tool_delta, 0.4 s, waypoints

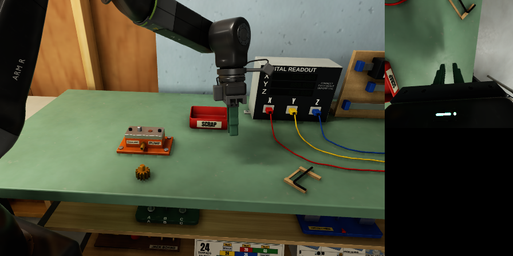R 108 315 554, 8 97 -25, 2 -25 -97, 18. Camera 415, 1 49 87, 100 -2 0

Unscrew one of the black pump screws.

R397466482517488552500
